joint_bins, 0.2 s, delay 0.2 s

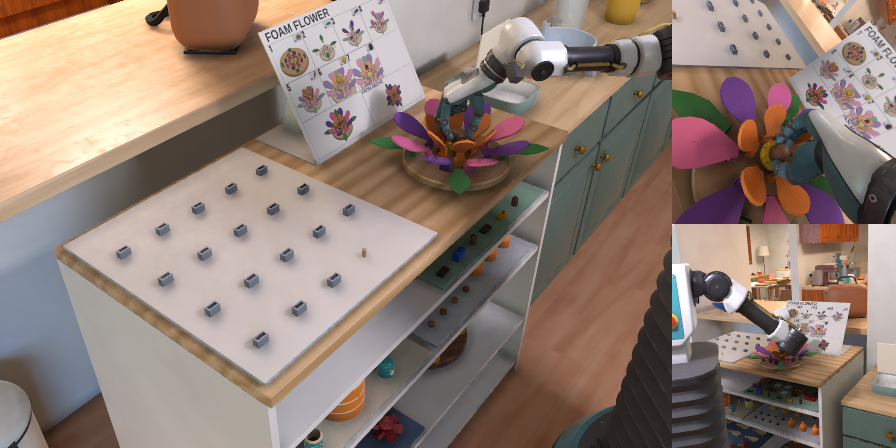R joints -3 48 104 34 -62 25, 447 -461 78, 0 1 -100, 98 -19 0, 23, tips 14 27 124, 24 64 125, 7 65 126, -10 41 57, -21 40 51. Torso joints 397. Base. Camera 796 781 774, -6 -80 -59, -100 8 -2

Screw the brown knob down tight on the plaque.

153 95 108 71 86 178 22 128 128 128 128 128 128 128 128 128 128 128 128 128 128 128 128 128 128 128
